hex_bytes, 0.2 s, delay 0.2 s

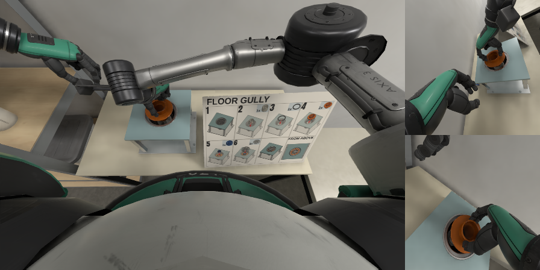R -156 377 293, 0 100 0, 1 0 100, 51, tips 15 13 124, 24 79 126, 6 79 125, -10 42 56, -22 42 51. L -341 298 319, 0 100 0, -87 0 -49, 18, tips 15 -30 125, 24 -63 125, 7 -63 126, -10 -40 66, -22 -39 59. Base. Head 0 62. Camera 572, 0 90 43, 100 0 0

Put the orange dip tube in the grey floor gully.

80280D81C800800800A11813808801800800800800800800800800800800800800800800800800800800CF9800800800800800800800800800800800800800800800800800800800800
